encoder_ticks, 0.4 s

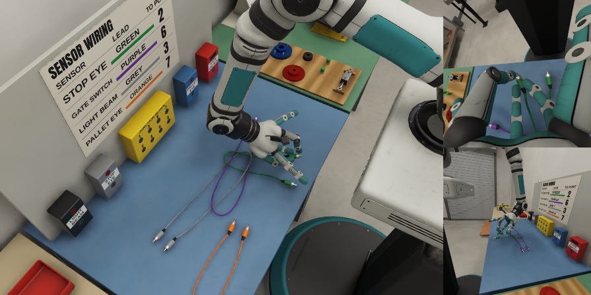R joints -14 59 106 -14 66 -5, 342 11 90, -68 -40 -62, 53 31 -79, 18, tips 0 -16 146, 113 -37 129, 11 13 147, -12 13 147, -112 -37 129. Torso joints 830. Base. Camera 207 618 958, 30 -49 -82, -86 -51 -1
1893,2717,3257,1886,2803,1995,18,0,-16,146,113,-37,129,11,13,147,-12,13,147,-112,-37,129,830,0,0,2048

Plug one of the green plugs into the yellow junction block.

1853,2700,3259,1788,2808,1956,3,0,-16,146,113,-37,129,-3,11,142,2,11,142,-113,-37,129,830,0,0,2048
